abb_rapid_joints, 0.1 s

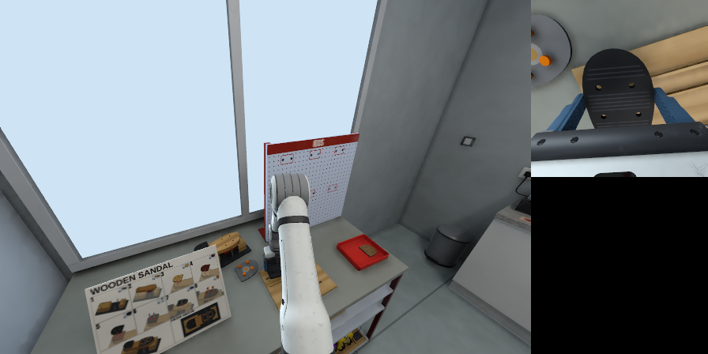R joints 21 45 108 0 26 -12, 536 -188 67, 0 0 -100, -17 -99 0, 96. Torso joints 560. Base. Camera 7 112 843, 82 -38 -43, -42 -91 0
MoveAbsJ [21.5,45.3,108.1,-0.2,26.4,-11.8], vmax, fine, tool0;
g_MoveTo 95.7;
Set_torso [559.8];
Set_base [0.0,0.0,0.0];

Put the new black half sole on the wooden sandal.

MoveAbsJ [15.7,45.4,102.6,0.2,31.7,16.7], vmax, fine, tool0;
g_MoveTo 86.2;
